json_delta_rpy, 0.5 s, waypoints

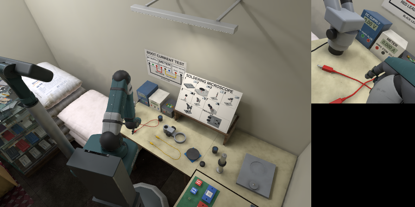R 430 64 897, 1 19 -98, 99 -14 -2, 71, tips 15 -12 123, 15 106 124, 6 43 74. Base. Camera -416 -466 2156, 64 26 -72, 28 -96 -9

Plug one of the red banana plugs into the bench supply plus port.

{"arm": {"position": {"x": 1.3, "y": 3.1, "z": -0.7}, "rotation": {"roll": -2.8, "pitch": -0.5, "yaw": 4.6}, "grip": 0.46, "thumb": {"thumb_x": 0.6, "thumb_y": 19.4, "thumb_z": -4.6}, "index": {"index_x": 0.0, "index_y": -18.1, "index_z": -2.0}, "middle": {"middle_x": 0.2, "middle_y": 0.1, "middle_z": -0.8}}, "base": {"forward": -0.8, "left": 0.0, "turn_left": 0.0}}
